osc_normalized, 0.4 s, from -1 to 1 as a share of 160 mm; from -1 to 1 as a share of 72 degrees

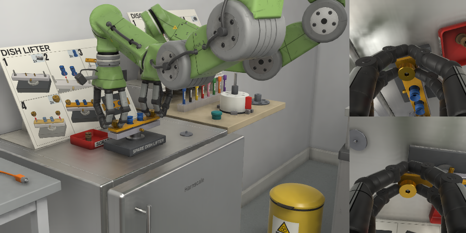R 490 -115 90, 0 0 -100, -4 100 0, 0, tips 18 -4 146, 18 7 146, -18 18 146, -18 -18 146. L 530 44 91, 0 0 -100, 92 -39 0, 0, tips 19 5 146, 18 -5 146, -18 -19 146, -18 16 145. Base. Camera -214 927 422, 51 -82 -27, -85 -53 1

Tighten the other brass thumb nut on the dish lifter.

[0.000, 0.000, 0.000, 0.000, 0.000, 0.000, 0.99, 0.000, 0.000, 0.000, 0.000, 0.000, 0.000, 0.000, 0.000, 0.000, 0.000, 0.000, 0.000, 0.046, -0.042, -0.002, -0.002, 0.003, -0.464, 1.00, 0.000, 0.000, 0.000, 0.000, 0.000, 0.000, 0.000, 0.000, 0.000, 0.000, 0.000, 0.000, 0.000, 0.000, 0.000]
